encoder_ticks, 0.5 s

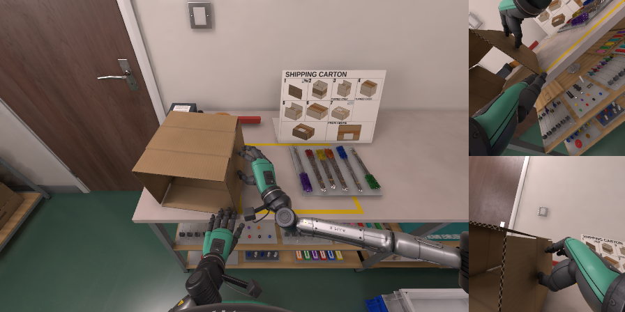R joints 39 43 -85 102 -65 -47 142, 496 -22 939, 64 53 -55, 68 -8 73, 56, tips 17 28 124, 22 94 128, 4 105 127, -14 106 123, -28 103 103. L joints -17 20 -45 112 -41 -49 57, 306 23 785, 24 -3 -97, -96 15 -24, 29, tips 55 -104 74, 26 -143 97, 4 -153 102, -18 -145 98, -40 -121 88. Torso joints 359. Base. Head 0 45. Camera 93 0 1417, 69 0 -73, 0 -100 0
2494,2532,1086,3208,1305,1512,3668,56,17,28,124,22,94,128,4,105,127,-14,106,123,-28,103,103,1852,2279,1536,3323,1583,1489,2698,29,55,-104,74,26,-143,97,4,-153,102,-18,-145,98,-40,-121,88,359,0,0,2048,2048,2560

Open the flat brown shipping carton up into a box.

2505,2527,1089,3202,1350,1535,3631,57,16,19,125,22,95,127,4,99,127,-14,100,123,-28,99,104,1859,2278,1536,3317,1615,1476,2680,15,55,-104,74,28,-143,98,5,-138,115,-18,-144,98,-40,-123,85,359,0,0,2048,2048,2560
